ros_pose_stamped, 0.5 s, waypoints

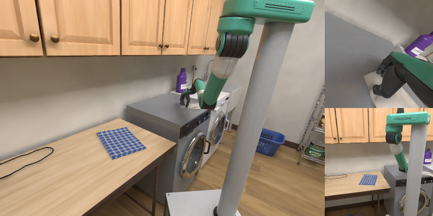R 36 -696 870, 0 -1 -100, 33 -94 1, 39, tips 22 29 153, 30 89 154, 6 87 154. Camera 517 780 1393, -17 -92 -35, -99 15 8
pose: {position: {x: 0.0356, y: -0.6964, z: 0.8702}, orientation: {x: 0.986, y: 0.170, z: 0.001, w: 0.003}}
gripper: {position: 0.0392}
thumb: {thumb_x: 0.0221, thumb_y: 0.0286, thumb_z: 0.1528}
index: {index_x: 0.0301, index_y: 0.0889, index_z: 0.1544}
middle: {middle_x: 0.0059, middle_y: 0.0875, middle_z: 0.1542}

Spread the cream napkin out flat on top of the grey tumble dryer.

pose: {position: {x: -0.0282, y: -0.7101, z: 0.8659}, orientation: {x: 0.999, y: 0.046, z: -0.002, w: -0.003}}
gripper: {position: 0.0344}
thumb: {thumb_x: 0.0218, thumb_y: 0.0339, thumb_z: 0.1528}
index: {index_x: 0.0301, index_y: 0.0855, index_z: 0.1543}
middle: {middle_x: 0.0061, middle_y: 0.0856, middle_z: 0.1541}
